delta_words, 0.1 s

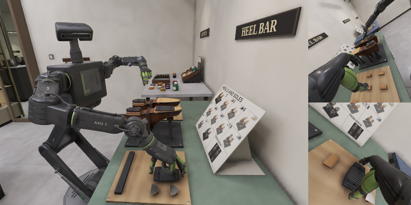R 28 451 507, 1 100 -2, 100 -1 -9, 96, tips 15 -12 123, 24 106 124, 6 106 125, -10 40 66, -21 39 59. L -78 253 1206, 9 94 -33, -24 34 91, 67, tips 15 -6 124, 24 -88 126, 7 -87 126, -10 -41 66, -22 -39 59. Base. Camera 1285, -1 32 95, 100 4 0

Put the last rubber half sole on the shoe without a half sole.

R left 1 down 6 tipaway 0t500500500i500500500r500500500l500500499 L right 0 close 1t500499500i500500500m500500500r500500500l500500499 B500500500
